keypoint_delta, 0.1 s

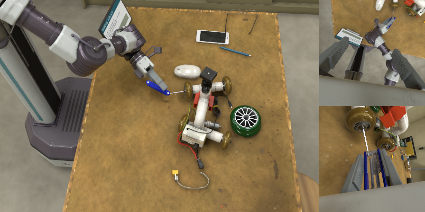R -3 1045 678, 66 37 -66, 8 -90 -43, 36. L -49 605 827, 0 100 0, -9 0 -100, 104. Camera 1896, -2 86 50, 100 2 0

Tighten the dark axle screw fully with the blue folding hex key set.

R496500499503468484498533516 L500500500500500500500500500
